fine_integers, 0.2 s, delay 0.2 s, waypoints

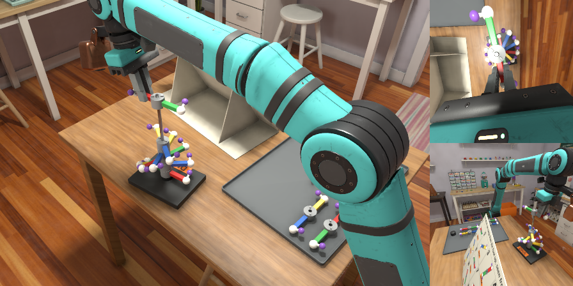R 819 219 1025, -22 -10 -97, -42 91 0, 11. Camera 107 462 1524, 64 -39 -66, -52 -86 0
81908,21863,102467,6276,-28334,721,1099

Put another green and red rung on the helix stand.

81935,21807,98501,6141,-28345,728,0
